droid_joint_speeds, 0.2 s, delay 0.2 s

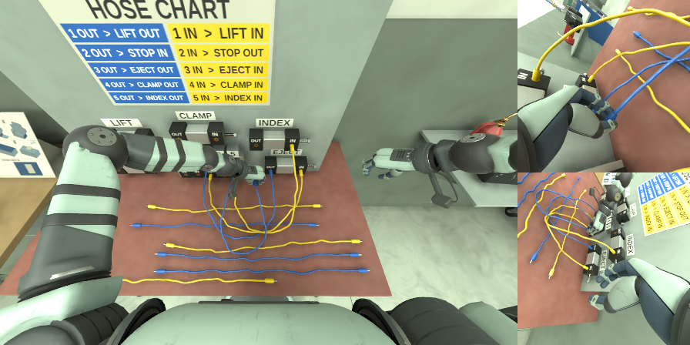R joints 135 86 67 122 67 -15 -111, 425 -322 1125, 23 -14 -96, 51 86 0, 22, tips 12 22 104, 20 56 105, 5 57 106, -8 34 55. L joints 102 20 46 94 11 1 -94, 521 11 927, 20 3 -98, -25 97 -2, 9, tips 12 -27 104, 20 -48 105, 6 -48 105, -9 -36 46. Torso joints 823. Base. Head 0 54. Camera 127 -2 1546, 58 0 -81, 0 -100 0

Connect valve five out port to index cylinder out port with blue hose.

[0.00, 0.00, 0.00, 0.00, 0.00, 0.00, 0.00, 0.73, 0.000, 0.000, 0.000, 0.000, 0.000, 0.000, 0.000, 0.000, 0.000, 0.000, 0.000, 0.000, 0.48, 0.07, 0.03, 0.11, 0.08, -0.52, -0.12, 1.00, 0.000, 0.024, 0.010, 0.004, -0.005, 0.005, -0.001, -0.010, 0.005, 0.000, 0.000, 0.000, 0.000, 0.000, 0.000, 0.00, 0.00, 0.00]
